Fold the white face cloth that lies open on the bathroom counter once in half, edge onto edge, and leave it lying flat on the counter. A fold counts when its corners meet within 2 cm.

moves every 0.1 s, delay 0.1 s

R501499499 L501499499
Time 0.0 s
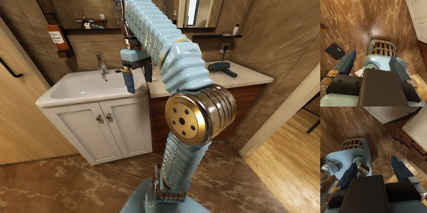C538 R481549345500600500553500585094e518532287 L376571247500600500553500584094e426536189

R502499500
R504499502501501500500
R507499506501502501500 L500498500
R510498509502504502500
R514498513503505502500
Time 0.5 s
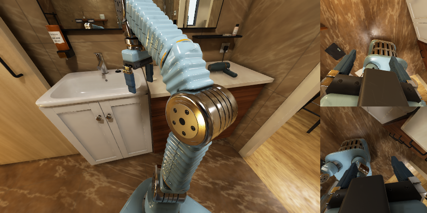C538 R482549346500600501554500584094e518532287 L376571247500600500553500585094e426536189

R518499516504507502500
R521500520504508503500
R525499523505509504500
R528498526506510504500
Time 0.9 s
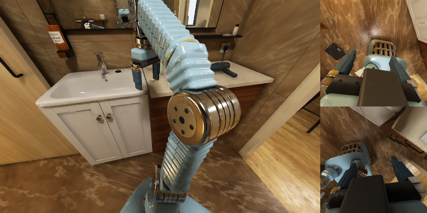C538 R489549352497600505562498579094e519532287 L376571247500600500553500585094e426536189

R531497528507512504500
R533497530507512504500
R535496531507513505500
R536497532507513505500
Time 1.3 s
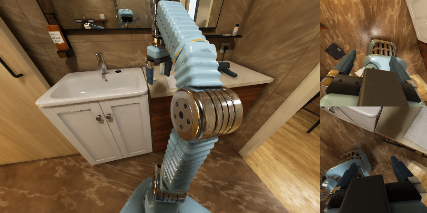C538 R500549363492599514573496568094e520532288 L376571247500600500553500585094e426536189

R536499532508513505500
R537500532508514504500e499501510
R538499531508514505500
R538498531507513505500
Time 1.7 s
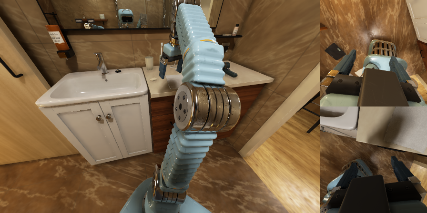C538 R515548376489596525584496554094e521533292 L376571247500600500553500585094e425536189

R537498529507512505500
R534498528507512504500
R531498527507511503500
R528498526506510503500
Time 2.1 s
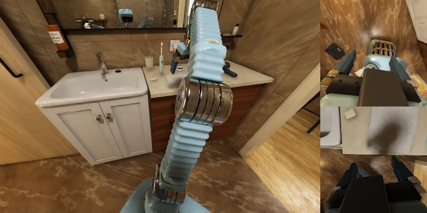C538 R529548387488593536592497538094e522534299 L376571247500600500553500585094e425536189

R525498522505509503500
R521497517504508503500
R517497513504506502500
R511498510503504502500
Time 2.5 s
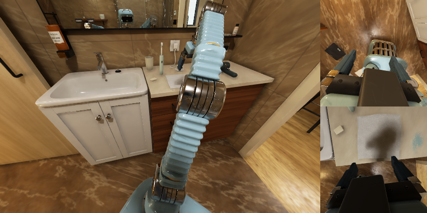C538 R539548397489590543596499526094e523536306 L376571247500600500553500585094e425536189

R507497507502503501500
R504498503
hold
R501498499
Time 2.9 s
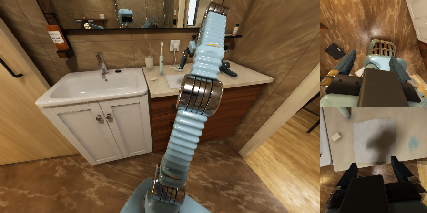C538 R542548400489588546598500522094e524537309 L376571247500600500553500585094e425536189

hold
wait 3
R500497498
R500496497
hold
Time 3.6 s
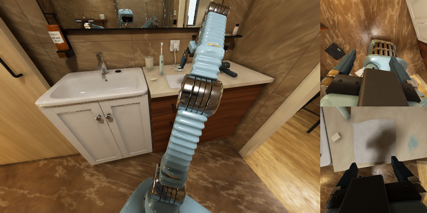C538 R542547400490588546598500522094e524537309 L376571247500600500553500585094e425536189

hold
R501499499
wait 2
R501500501
R502502504501501500492
R505506509
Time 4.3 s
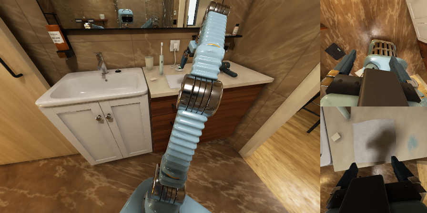C538 R543547400490588546598500522094e524537309 L376571247500600500553500585094e425536189

R508509513501501500491
R510514518500502500500
R511517521501503500490
R514520523501503500500
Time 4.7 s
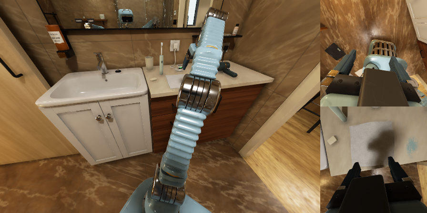C538 R545551405490588547598500520078e525538313 L376571247500600500553500585094e425536189

R516520524501503500490
R517521526501503500500
R515521527502503500492
R514520526502503500500
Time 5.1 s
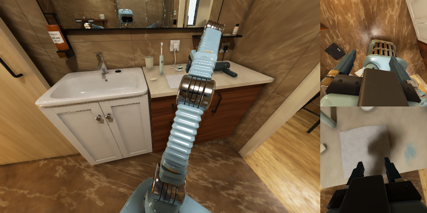C538 R551560415492588548599500516058e526542321 L376571247500600500553500585094e425536189

R512517523501502500494
R511514520501502500500
R509512516501502500500
R506508511
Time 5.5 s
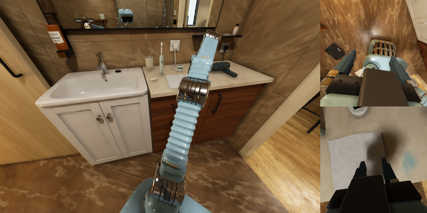C538 R556568425494587549599500513044e528547329 L376571247500600500553500585094e425536189

R503504507501501500500
R502500503
R501499500501500500503
hold
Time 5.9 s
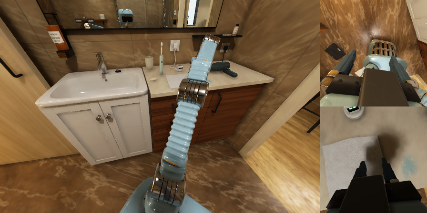C538 R558571428494587550599500511044e529550332 L376571247500600500553500585094e425536189

R500498499500500500495
hold
hold
hold
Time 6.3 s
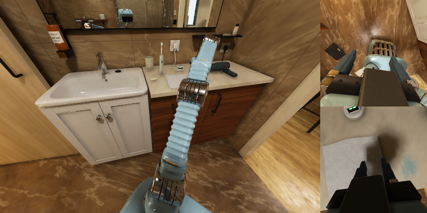C538 R558571429494587550599500512042e529550332 L376571247500600500553500585094e425536189

hold
R500499499
R500500499
R499502499
R499504499
R499505499
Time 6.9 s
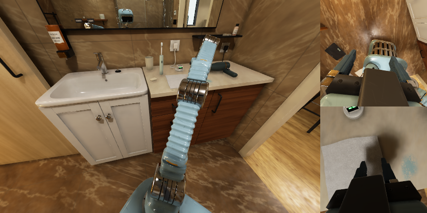C538 R558572429495587550599500511042e529549332 L376571247500600500553500585094e425536189

R499506499
R498507498
R498507498
R499506498
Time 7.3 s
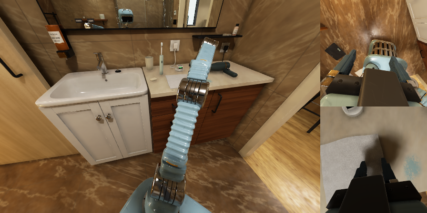C538 R557575429494587550599500511042e528548330 L376571247500600500553500585094e425536189

R499505499
R499503499
R499501500
hold
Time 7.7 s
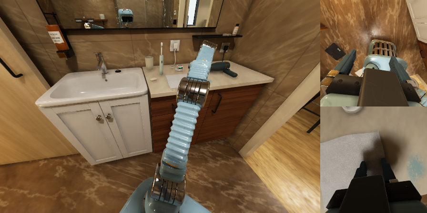C538 R556578429494587550599500511042e528547329 L376571247500600500553500585094e425536189

hold
hold
R500500499
R501501499
R501501499
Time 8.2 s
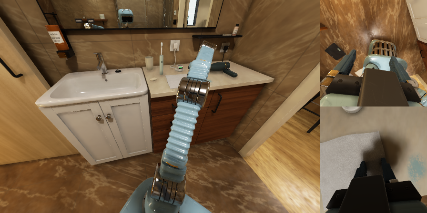C538 R556578429495587550599500511042e528547329 L376571247500600500553500585094e425536189

R501502500
hold
hold
R501502500500500500494
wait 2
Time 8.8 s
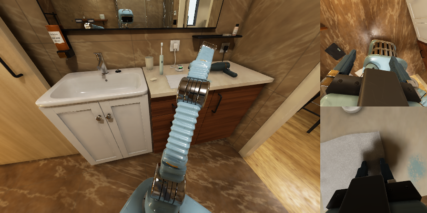C538 R556578429495586550599499512036e528547329 L376571247500600500553500585094e425536189

hold
R500502499500500501495
hold
hold
R500502500499500500500
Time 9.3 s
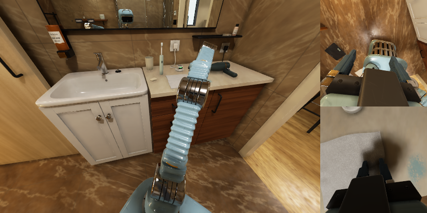C538 R556578429494586551599500512031e528547328 L376571247500600500553500585094e425536189

R500502500499500500494
hold
hold
hold
R501502499500500500495
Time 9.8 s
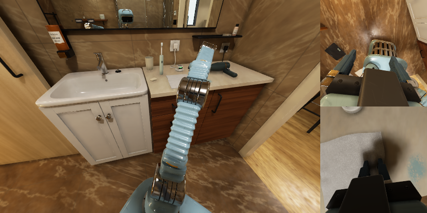C538 R556578429494586550599500512026e528547329 L376571247500600500553500585094e425536189

hold
hold
hold
R501502499499500501494
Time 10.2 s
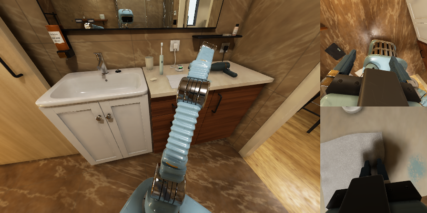C538 R556578429495586551599499512021e528547328 L376571247500600500553500585094e425536189

hold
hold
hold
R500502500499500500495
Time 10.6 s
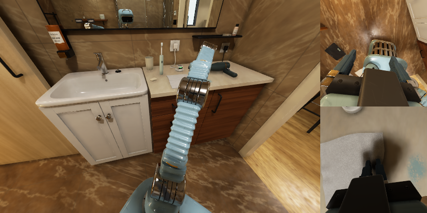C538 R556578429494586551599500512015e528547329 L376571247500600500553500585094e425536189

hold
hold
hold
R500502499500500500496
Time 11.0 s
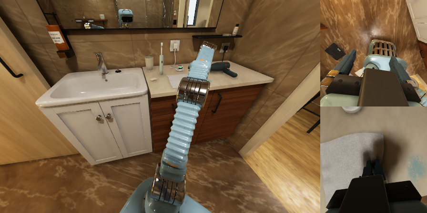C538 R556578429494586550599500512011e528547329 L376571247500600500553500585094e425536189

R500502499500500500504
R500502499500500500490
hold
hold
hold
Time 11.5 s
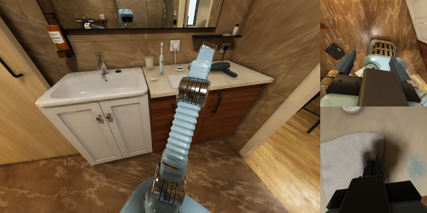C538 R556578429495586551599499512009e528547328 L376571247500600500553500585094e425536189

hold
R501502500
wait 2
R501498500
R501494499
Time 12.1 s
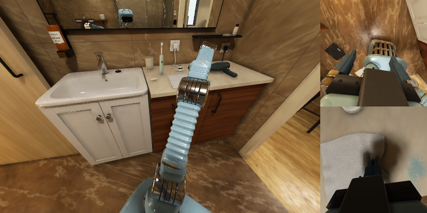C538 R556578429495586550599499512004e528547329 L376571247500600500553500585094e425536189

R500490499500500498500
R499487498501500497500
R497484498501500496500
R496482498501500496500
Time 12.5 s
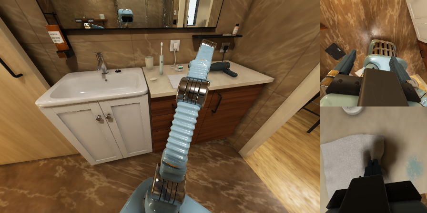C538 R556576429496586550599497512004e528547329 L376571247500600500553500585094e425536189

R493481498501500495500
R491481498501500494500
R488482497501500494500
R486484497501500494500
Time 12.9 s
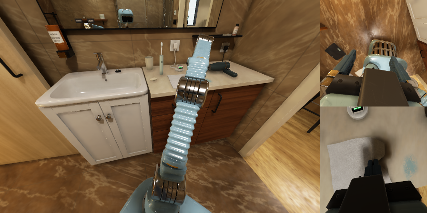C538 R553569428502586551599491512004e526546328 L376571247500600500553500585094e425536189

R485486497501500495500
R485489496500500495500
R486492496500500496500
R487494497500500496500
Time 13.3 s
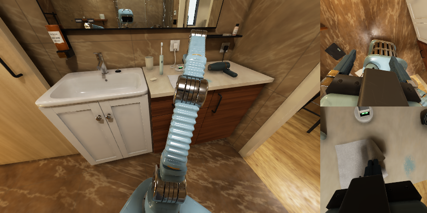C538 R548565428508585552598483511004e524544325 L376571247500600500553500585094e425536189

R491496498501500497500
R494497498
hold
hold
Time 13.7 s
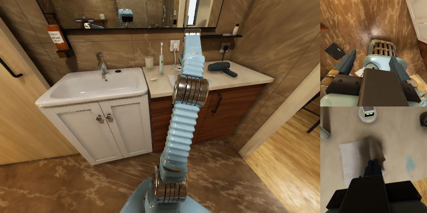C538 R544563427512584552597480511004e523542323 L376571247500600500553500585094e425536189

hold
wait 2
R500498499500500498500
R500498498500500497500
R498498498500500495500
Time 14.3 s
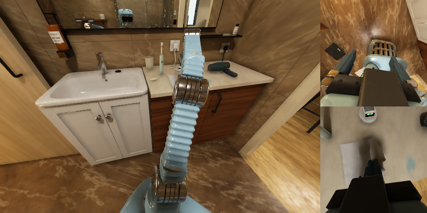C538 R543563427512584552597479511004e523542323 L376571247500600500553500585094e425536189

R496498499501500493500
R493498499502500490500
R492499498502500489500
R491499497502500487500
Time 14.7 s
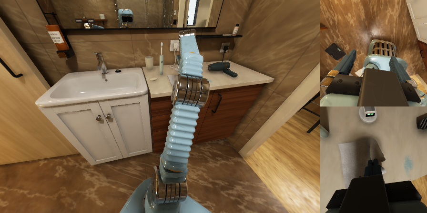C538 R542564427520582553595470511004e522541321 L376571247500600500553500585094e425536189

R491500497502500485500
R490500498502500483500
R491501498502500483500
R491501498502500483500
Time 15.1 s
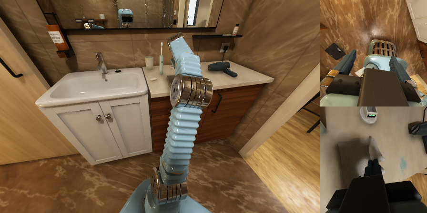C538 R538564427535576555587452510004e521539317 L376571247500600500553500585094e425536189

R491501498502500483500
R491502498502500483500
R491502499502500484500
R493502498502500486500
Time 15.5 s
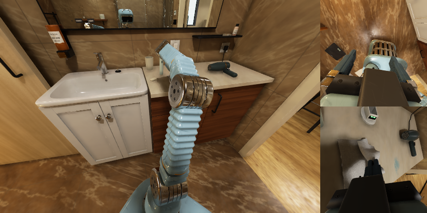C538 R535566426552564556574433509004e520538316 L376571247500600500553500585094e425536189

R494502498502500487500
R496502498502500489500
R497502499501500491500
R498501499501500494500
